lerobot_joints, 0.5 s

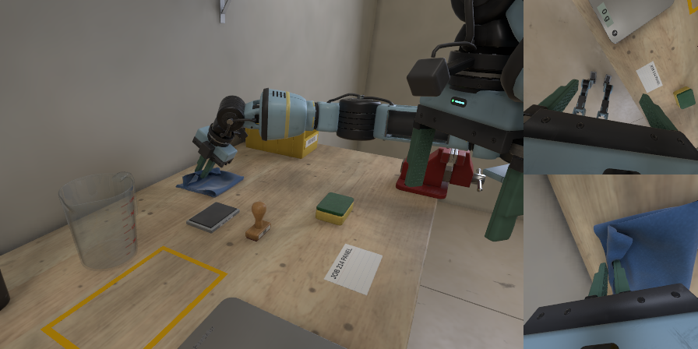R joints 112 53 -81 37 -110 64 -58, 649 -689 30, 36 -34 -87, -61 61 -50, 12. L joints 129 -2 -65 81 99 -115 88, 428 -60 238, 0 0 -100, 0 -100 0, 110. Torso joints 398. Camera 718 202 403, -24 -88 -40, -97 26 2
{"right_j1.pos": 111.7, "right_j2.pos": 53.4, "right_j3.pos": -80.6, "right_j4.pos": 37.1, "right_j5.pos": -110.4, "right_j6.pos": 63.6, "right_j7.pos": -58.3, "right_grip.pos": 11, "left_j1.pos": 129.3, "left_j2.pos": -1.6, "left_j3.pos": -65.4, "left_j4.pos": 81.5, "left_j5.pos": 99.1, "left_j6.pos": -115.1, "left_j7.pos": 87.7, "left_grip.pos": 100, "t1.pos": 398.5}

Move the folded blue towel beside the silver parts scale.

{"right_j1.pos": 111.9, "right_j2.pos": 51.9, "right_j3.pos": -80.4, "right_j4.pos": 34.1, "right_j5.pos": -110.0, "right_j6.pos": 63.2, "right_j7.pos": -60.0, "right_grip.pos": 24, "left_j1.pos": 129.3, "left_j2.pos": -1.6, "left_j3.pos": -65.4, "left_j4.pos": 81.5, "left_j5.pos": 99.1, "left_j6.pos": -115.1, "left_j7.pos": 87.7, "left_grip.pos": 100, "t1.pos": 398.5}
